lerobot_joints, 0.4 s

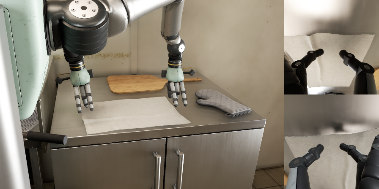R joints -53 125 4 77 -38 30 -70, 488 -624 56, 2 0 -100, -100 -3 -2, 36, tips 0 -28 145, 23 97 134, 0 26 146, -23 102 129. L joints 93 -21 -107 62 -66 10 -6, 481 -239 68, 3 -17 -99, 100 -3 3, 36, tips 0 27 145, 23 -102 129, 0 -26 146, -23 -102 129. Torso joints 786. Camera -601 -224 521, 91 -21 -37, -22 -97 2
{"right_j1.pos": -52.6, "right_j2.pos": 125.3, "right_j3.pos": 3.7, "right_j4.pos": 77.2, "right_j5.pos": -38.4, "right_j6.pos": 30.1, "right_j7.pos": -70.4, "right_grip.pos": 29, "right_thumb_x.pos": 0.0, "right_thumb_y.pos": -27.6, "right_thumb_z.pos": 145.1, "right_index_x.pos": 23.0, "right_index_y.pos": 97.2, "right_index_z.pos": 133.9, "right_middle_x.pos": 0.0, "right_middle_y.pos": 26.2, "right_middle_z.pos": 146.4, "right_ring_x.pos": -23.0, "right_ring_y.pos": 102.5, "right_ring_z.pos": 129.1, "left_j1.pos": 93.0, "left_j2.pos": -21.3, "left_j3.pos": -106.6, "left_j4.pos": 61.8, "left_j5.pos": -65.5, "left_j6.pos": 9.8, "left_j7.pos": -5.9, "left_grip.pos": 28, "left_thumb_x.pos": 0.0, "left_thumb_y.pos": 27.2, "left_thumb_z.pos": 144.9, "left_index_x.pos": 23.0, "left_index_y.pos": -102.3, "left_index_z.pos": 129.1, "left_middle_x.pos": 0.0, "left_middle_y.pos": -26.0, "left_middle_z.pos": 146.4, "left_ring_x.pos": -23.0, "left_ring_y.pos": -102.4, "left_ring_z.pos": 129.0, "t1.pos": 786.3}

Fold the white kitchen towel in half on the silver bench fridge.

{"right_j1.pos": -53.3, "right_j2.pos": 125.3, "right_j3.pos": 3.9, "right_j4.pos": 76.5, "right_j5.pos": -38.0, "right_j6.pos": 30.3, "right_j7.pos": -70.6, "right_grip.pos": 29, "right_thumb_x.pos": 0.0, "right_thumb_y.pos": -27.5, "right_thumb_z.pos": 145.3, "right_index_x.pos": 23.0, "right_index_y.pos": 102.4, "right_index_z.pos": 128.9, "right_middle_x.pos": 0.0, "right_middle_y.pos": 26.3, "right_middle_z.pos": 146.8, "right_ring_x.pos": -23.0, "right_ring_y.pos": 102.5, "right_ring_z.pos": 129.0, "left_j1.pos": 91.4, "left_j2.pos": -21.7, "left_j3.pos": -106.8, "left_j4.pos": 60.8, "left_j5.pos": -65.3, "left_j6.pos": 8.7, "left_j7.pos": -3.4, "left_grip.pos": 28, "left_thumb_x.pos": 0.0, "left_thumb_y.pos": 28.0, "left_thumb_z.pos": 145.3, "left_index_x.pos": 23.0, "left_index_y.pos": -102.4, "left_index_z.pos": 129.0, "left_middle_x.pos": 0.0, "left_middle_y.pos": -25.5, "left_middle_z.pos": 146.5, "left_ring_x.pos": -23.0, "left_ring_y.pos": -102.4, "left_ring_z.pos": 128.9, "t1.pos": 786.3}
